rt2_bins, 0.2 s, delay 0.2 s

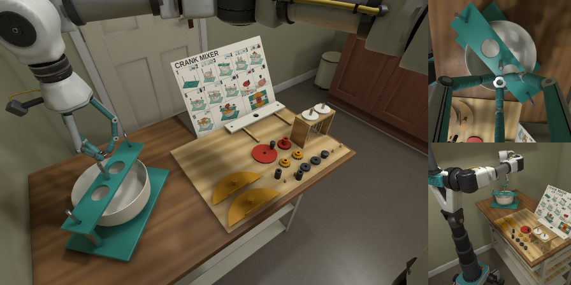R 645 -69 232, 0 0 -100, 58 -82 0, 18, tips 0 -15 198, 13 7 198, -14 8 199. Base. Camera 216 132 616, 35 -62 -70, -89 -45 -5

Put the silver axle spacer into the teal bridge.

0 128 128 127 128 128 128 250 128 128 128 128 128 128 128 128 128 128 128 128
